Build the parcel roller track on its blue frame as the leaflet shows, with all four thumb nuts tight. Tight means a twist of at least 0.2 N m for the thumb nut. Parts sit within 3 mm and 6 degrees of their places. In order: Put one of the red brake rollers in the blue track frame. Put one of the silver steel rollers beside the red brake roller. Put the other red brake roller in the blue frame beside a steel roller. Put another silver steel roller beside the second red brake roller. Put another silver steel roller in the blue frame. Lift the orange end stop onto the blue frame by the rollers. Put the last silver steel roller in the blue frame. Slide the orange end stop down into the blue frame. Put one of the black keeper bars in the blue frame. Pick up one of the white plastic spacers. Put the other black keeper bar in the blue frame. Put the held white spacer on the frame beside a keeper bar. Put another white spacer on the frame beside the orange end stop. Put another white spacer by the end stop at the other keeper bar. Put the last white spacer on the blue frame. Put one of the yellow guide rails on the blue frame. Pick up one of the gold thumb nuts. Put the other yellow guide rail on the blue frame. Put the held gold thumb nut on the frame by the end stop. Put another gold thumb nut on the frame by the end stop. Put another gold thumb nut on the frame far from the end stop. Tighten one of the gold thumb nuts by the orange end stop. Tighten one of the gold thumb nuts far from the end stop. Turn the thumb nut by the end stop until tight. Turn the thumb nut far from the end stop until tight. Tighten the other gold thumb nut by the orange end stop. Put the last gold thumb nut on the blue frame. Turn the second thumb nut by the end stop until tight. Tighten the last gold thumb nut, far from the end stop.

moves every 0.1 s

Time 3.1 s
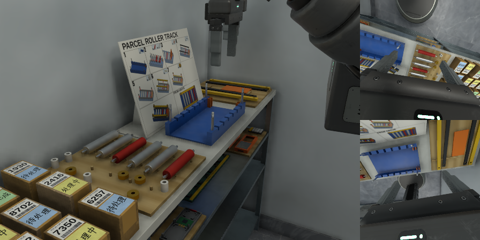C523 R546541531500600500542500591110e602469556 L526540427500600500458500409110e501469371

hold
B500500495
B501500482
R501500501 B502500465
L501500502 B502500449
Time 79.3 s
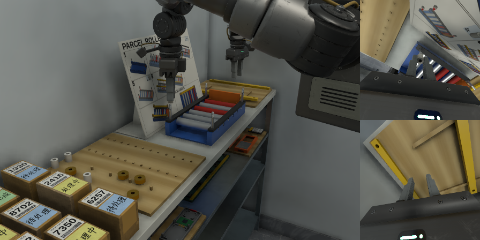C523 R567593594504600504432506426032e614502561 L494579476500600500514500599016e479489420

R521517550502478500500e500527506
R515512539501484500500e495523502
R509507526501489500500e494517500
R503503512501494500500
hold
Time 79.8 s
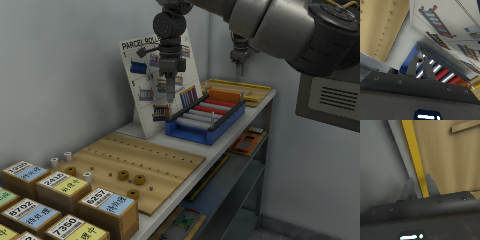C523 R572598609503600506449507414032e613511562 L494579476500600500514500599016e479489420

hold
hold
hold
L499501500
L499503500
L500504500
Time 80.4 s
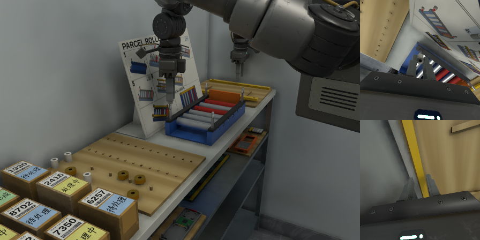C523 R572598609503600506449507414032e613511562 L493580476500600500514500599016e479489420

hold
L500502501
L498501501
L499501500
L500501498
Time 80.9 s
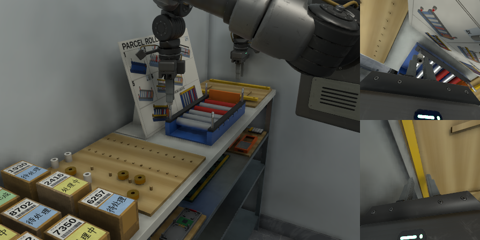C523 R572598609503600506449507414032e613511562 L493581476500600500514500599016e479490421

L501503499
L500505500
hold
hold
hold
L500502499503500499500
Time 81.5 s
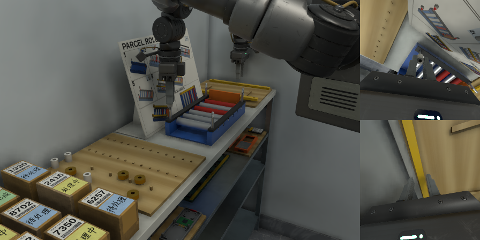C523 R572598609503600506449507414032e613511562 L493582476500600500514500599016e478491421

L499505498506500499500
L499508497
L499509498
L498509499497500501500
L498509500493499501500
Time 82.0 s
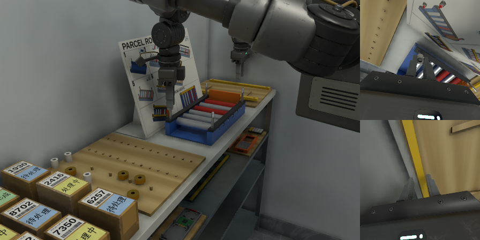C523 R572598609503600506449507414032e613511562 L493585476501600505514495599016e476494418

L498506500
hold
hold
hold
L498506499
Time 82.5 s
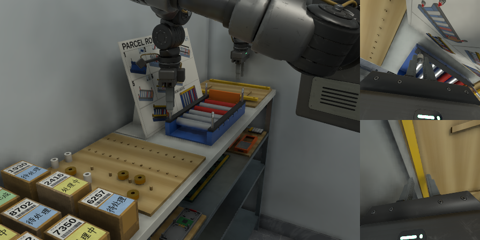C523 R572597609503600506449507414032e613511562 L493587476501600500513500599016e477494421

L498511499
L498514500
L497513500
L497509500
L497506500500500501515
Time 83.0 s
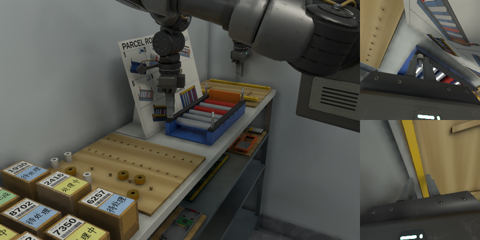C523 R572597609503600506449507414032e613511562 L493592476501600500514500599016e477498423

L497503500500500501512
hold
L499500501500500500500
L501498500
L501491500
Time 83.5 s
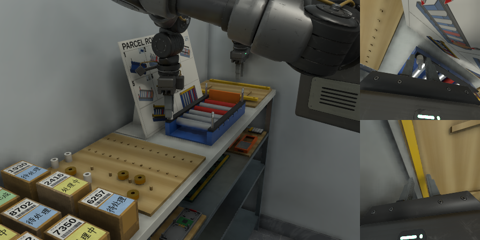C523 R572598609503600506449507414032e613511562 L492593476500600500514500599028e477498423

L501483500
L500476501
L500474500e505480496
L499476500
L498480497500500500505
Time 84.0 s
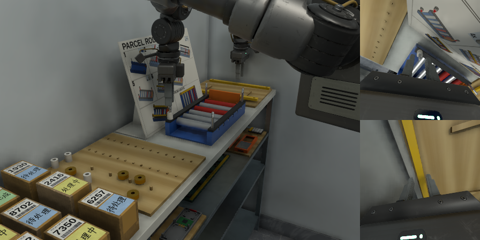C523 R572597609503600506449507414032e613511562 L492582477500600500514500599028e478491421

L492485487
L483488473
L474493460
L468497451500500500497
L464501445e489503444
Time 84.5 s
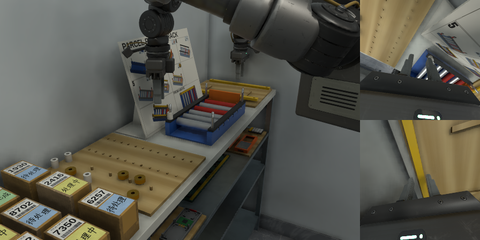C523 R572598609503600506449507414032e613511562 L484577463500600500513500599033e474489405

L463503443
L463507442
L463511442
L462518444
L462522447e500519455
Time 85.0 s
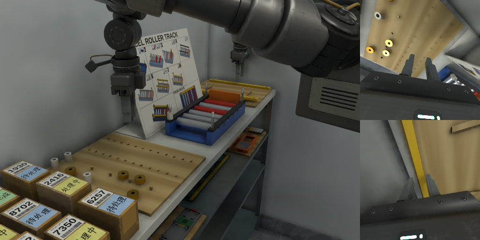C523 R572597609503600506449507414032e613511562 L465581435500600501514499599030e471495377

L464524449e502518460
L465523450
L470520453
L473518457
L480514467
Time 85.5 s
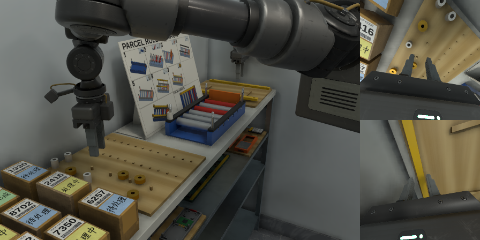C523 R572597609503600506449507414032e613511562 L450592412501600500514500599030e473504359

L486509477
L494504489
L498501495
hold
hold
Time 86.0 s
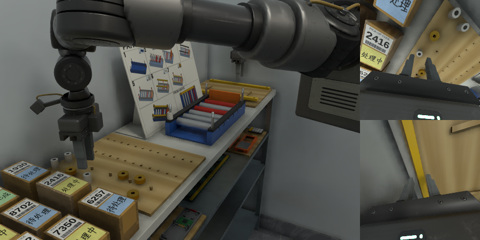C523 R572598609503600506449507414032e613511562 L446595405500600500514500599030e474507355

hold
L500508500
L499516499
L499523499
L498523500
L499517500
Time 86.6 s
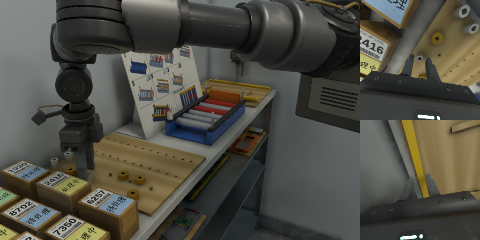C523 R572598609503600506449507414032e613511562 L446602405500600500514500599030e473510356

L500508499500500500479
hold
hold
L500500500
hold
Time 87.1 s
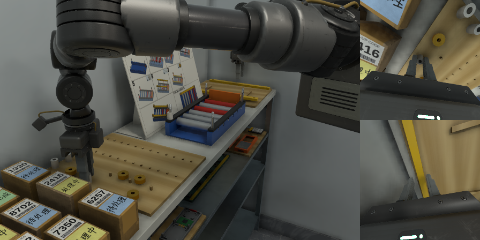C523 R572597609503600506449507414032e613511562 L445604405500600500514500599016e472510357

hold
L501499500
L502491500500501500500
L504482502500504500500
L512478513500510500500
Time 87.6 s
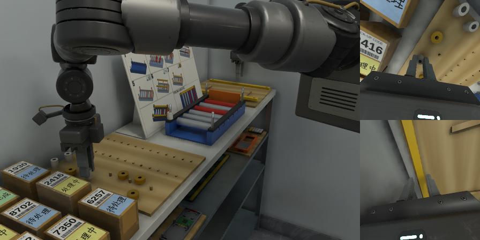C523 R572597609503600506449507414032e613511562 L446600406500600500517500599016e473509356

L522481525500518500500
L532485537500528500500
L538488543500536500500
R500500500 L543489549500539500500
L546490551500539499500
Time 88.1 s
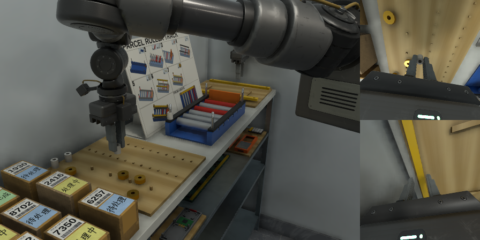C523 R572597609503600506449507414032e613511562 L463593425499600500563501577016e471504366

L548489553500538499500
L548489553500538499500e499481555
L547486553500537499500e503479559
L546484554500535500500e507478560
L545483554501534500500e512480561
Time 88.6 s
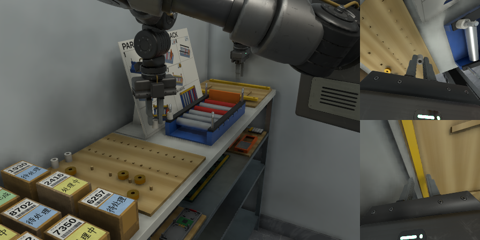C523 R572597609503600506449507414032e613511562 L485587450499600500596501526016e471495393

L545483556501536499500
L541483557500537499500
L537483560500537499500
L530485561500535500500
L526487563500532500500e532488556
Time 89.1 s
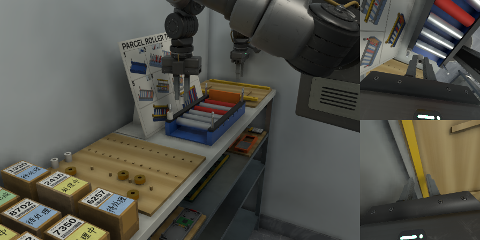C523 R572598609503600506449507414032e613511562 L503579479500600499594500467016e481487423

L525490563501527500500e536491555
L526491563501524500500
L525494561501528500500
L524497558501535500500
L524499559501539500500
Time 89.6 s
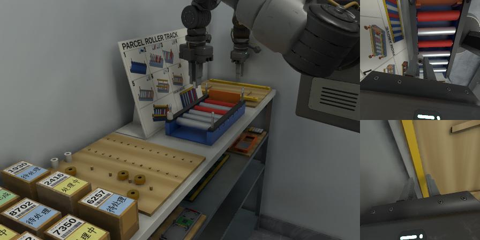C523 R572597609503600506449507414032e613511562 L515576508500600500566499425016e500485449

L525500562501541500500
L524500560500538501500
L522502555501535501500
L516504538501524500500
L509507522501515500500
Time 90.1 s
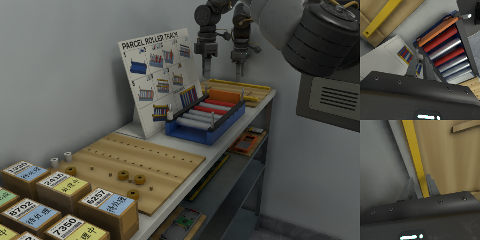C523 R572598609503600506449507414032e613511562 L526577533500600499518499402016e526490469

L503505508e508509507
Le500507503
hold
hold
hold
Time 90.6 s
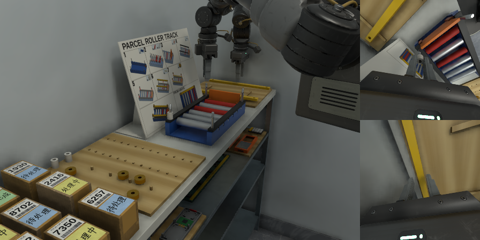C523 R572598609503600506449507414032e613511562 L526578535500600500515500401016e528493471

L499504500
L499508501
L499509501
L499506501
L500503500
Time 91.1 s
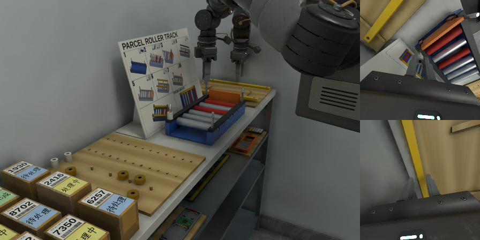C523 R572597609503600506449507414032e613511562 L526581535500600500515500401016e528495472

L502503500
L502503501
L502504502
L501507501
L500507500
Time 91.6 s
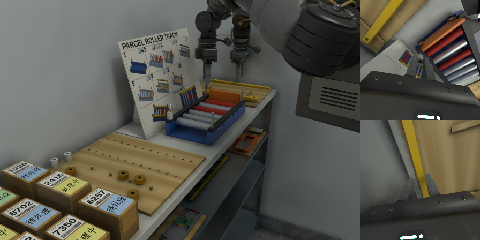C523 R572598609503600506449507414032e613511562 L526583535500600500515500401016e529496473

hold
L500502500
hold
hold
hold
L500502498503500501500
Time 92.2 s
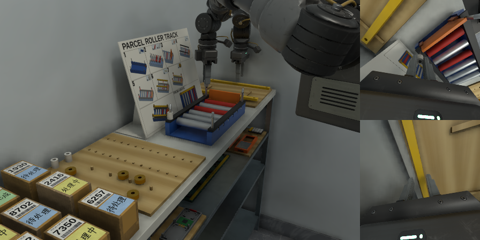C523 R572597609503600506449507414032e613511562 L526584535500600500515500401016e528496473

L500503496506500501500
L501504497
L501506498
L500507499496500499500
L499506500493500499500
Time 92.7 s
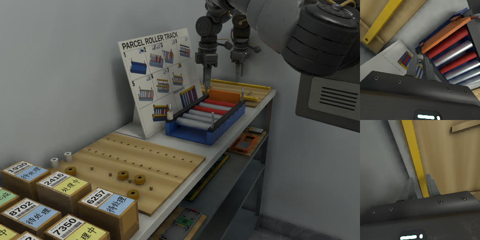C523 R572598609503600506449507414032e613511562 L526586535500600503515503401016e524496471

L499505501
L499504501
L499503500
hold
hold
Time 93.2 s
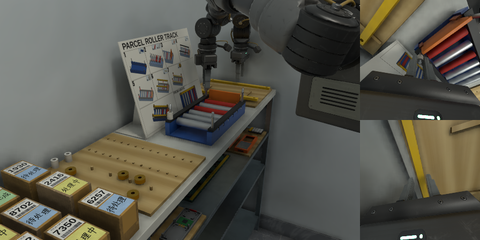C523 R572597609503600506449507414032e613511562 L526587535500600500515500401016e527499473

hold
L500505500
L500510500
L500513500
L501512500
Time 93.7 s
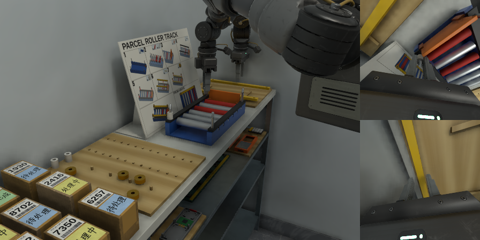C523 R572597609503600506449507414032e613511562 L526591535500600500515500401016e527501474

L500508500
L500504499500500500514
L500501499500500500512
hold
hold
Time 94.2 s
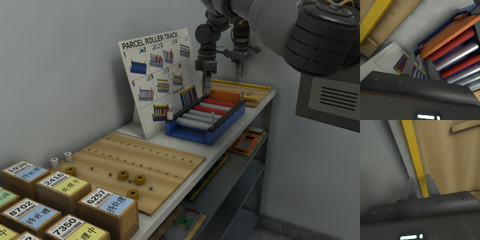C523 R572597609503600506449507414032e613511562 L526593535500600500515500401028e527502474

L500499500
L500491500
L499482500
L500476501
L500475500
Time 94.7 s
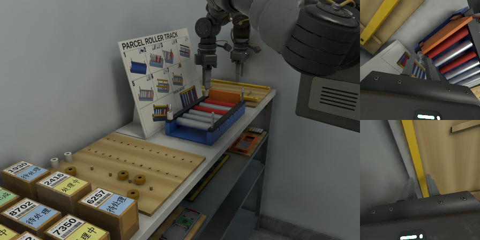C523 R572597609503600506449507414032e613511562 L526586535500600500515500401028e528499473

L499479497500499500500
L495484491501496501505
L488492477504490502500
L481496462507484503500
L474499450510477504497
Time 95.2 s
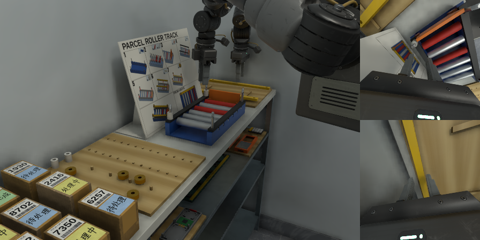C523 R572598609503600506449507414032e613511562 L521581525496600506530507405033e516491465

L470499444512472504500
L470501441512470505500
L472502442511472505500
L472503443508478505500
L470503441505482505500
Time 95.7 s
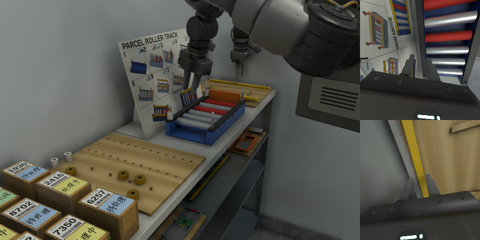C523 R572598609503600506449507414032e613511562 L507581498482596519565527429030e491487441

L467506437504482505500e474496457
L464508437505481506500e477498458
L460509440505483506500
L457509445503487504500
L452509450501493502500
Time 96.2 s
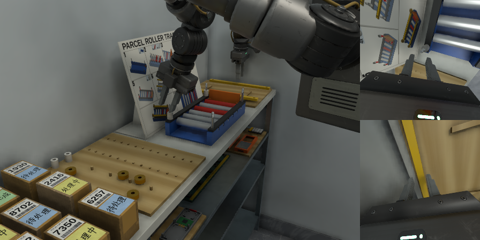C523 R572597609503600506449507414032e613511562 L488585469469593520579537451030e478488418

L448509455e477516435
L443509458e481518431
L441509461e485524431
L441509462e489531432
L441509461e495528438
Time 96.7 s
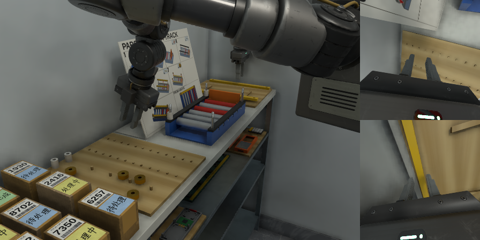C523 R572598609503600506449507414032e613511562 L461590450469593520579537451030e469499385

L442508460e500525443
L443507460e503525448
L445508462
L448509465
L460507474
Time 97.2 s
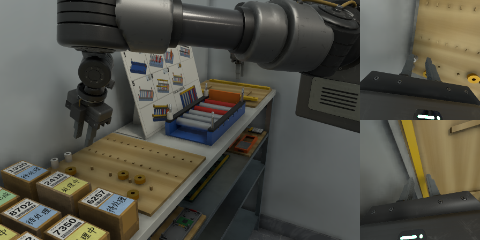C523 R572597608503600506449507414032e613511562 L434594431469593519579537451030e470510363

L474505483
L487502492
hold
hold
hold
hold
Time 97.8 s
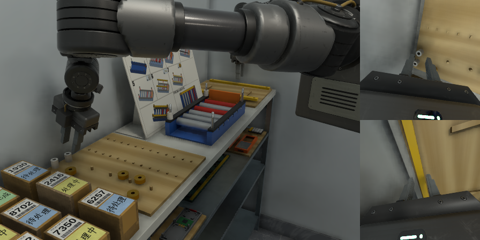C523 R572597609503600506449507414032e613511562 L429595428468593520579537451030e471512360

L505500497499487498496
L510501493498475495500
L515501490498466492500
L517501489498464491500
L518501489499463491500e497494516
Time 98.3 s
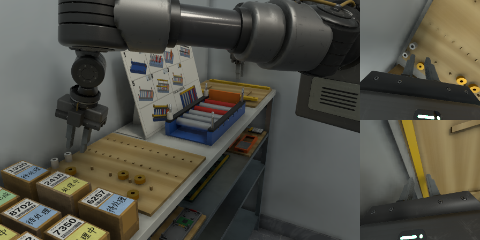C523 R572598609503600506449507414032e613511562 L435595424473596504596527491026e470510366

L517502490502463491500e498497511
L516501490503463491500e499499505
L516501491504463491500e500501499
L516501492504463491500e501496498
L516502492504462491500e501497498
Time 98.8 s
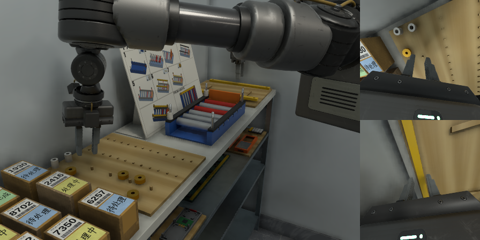C523 R572598609503600506449507414032e613511562 L443596420488599497586512550026e469509368

L514501494504463491500e501498497
L512501496504463492500
L508500498505463493500
L504501500507463494500
L495501505508463495500
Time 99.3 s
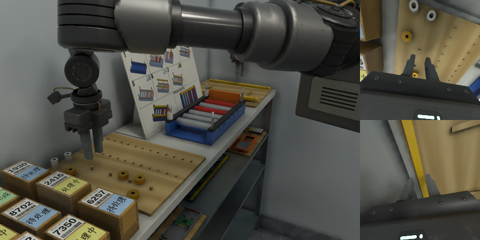C523 R572598609503600506449507414032e613511562 L447597419501600503541497591026e470511364

L488500510508464497500
L484499513508465499500
L484500512508467501500
L485500509508467502500e502504491
L486500507509465504500e503505489
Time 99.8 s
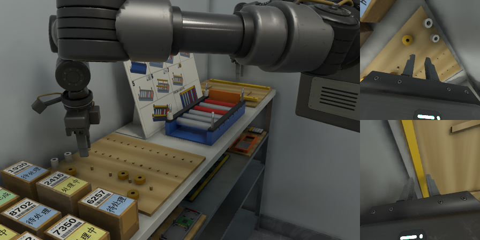C523 R572597609503600506449507414032e613511562 L440597424495599516484484597026e470514361

L486499507509464505500
L486499507509463505500
L484499507509463504500
L484500507509463504500
L484500507508465504500
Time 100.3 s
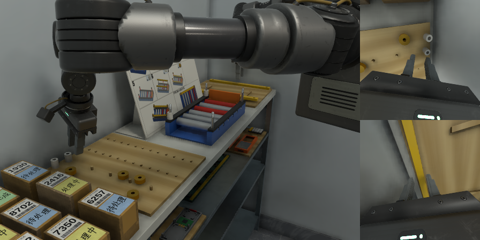C523 R572597609503600506449507414032e613511562 L432596427476595521433468567026e471517358

L487499506507469504500
L491499504505480503500
hold
hold
hold
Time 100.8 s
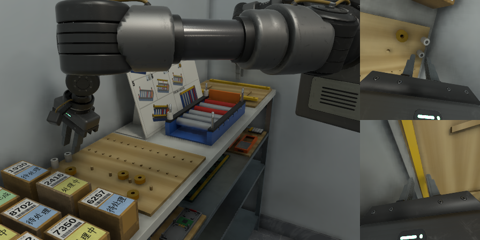C523 R572597609503600506449507414032e613511562 L429596429468593520421462548026e471518359

L507499496501495498504
L513499493502488495500
L515499492504479492500
L513500493505473490500
L507500495507470489500
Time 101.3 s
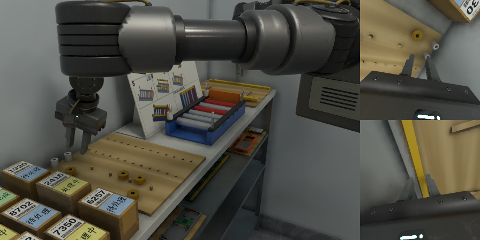C523 R572597609503600506449507414032e613511562 L434596426473595517407470521030e471518358

L501500498509469490500
L497500501510470491500
L496500502511470492500e501501497
L496499503512470493500e501500498
L495499504512469494500
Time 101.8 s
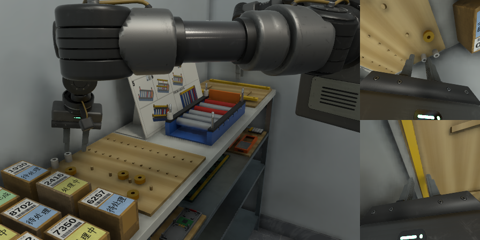C523 R572597609503600506449507414032e613511562 L433596426477595521407484468030e472519357

L493500504512469495500
L492500503512470496500
L492499503512471497500
L493499502511475498500
L496499502507484499500
